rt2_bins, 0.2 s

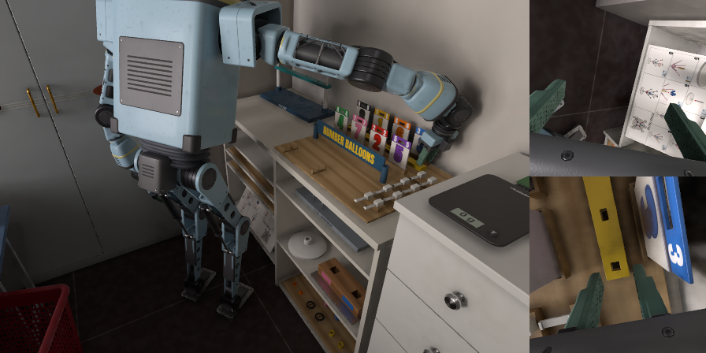R 260 -761 829, 14 21 -97, 83 -55 0, 34. L 132 298 441, 55 -22 -80, 66 -48 58, 110. Base. Camera -876 -774 1435, 73 40 -55, 47 -88 -3

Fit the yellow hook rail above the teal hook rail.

0 127 128 119 128 128 126 177 128 128 128 128 128 128 0 128 128 128
